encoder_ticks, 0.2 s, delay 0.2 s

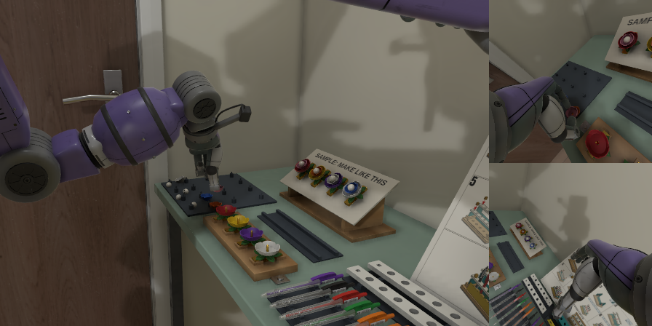R joints 89 44 -38 115 64 -102 35, 493 -163 372, 0 0 -100, 95 30 0, 96, tips 15 -12 123, 21 106 124, 4 106 125, -13 107 122. L joints 31 14 -10 107 -14 -101 69, 470 272 51, 4 -10 -99, -46 -88 7, 10, tips 17 -28 107, 18 -63 108, 6 -44 70, -10 -40 63. Torso joints 481. Base. Camera 83 -458 339, 51 82 -27, 85 -53 1
3055,2543,1621,3355,2778,892,2443,96,15,-12,123,21,106,124,4,106,125,-13,107,122,2400,2213,1937,3266,1886,903,2830,10,17,-28,107,18,-63,108,6,-44,70,-10,-40,63,481,0,0,2048

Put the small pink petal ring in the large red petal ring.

3056,2542,1621,3355,2778,891,2443,96,15,-12,123,21,106,124,4,106,125,-13,107,122,2356,2167,1851,3315,1783,916,2918,8,17,-29,106,18,-61,107,6,-44,70,-10,-40,63,480,0,0,2048
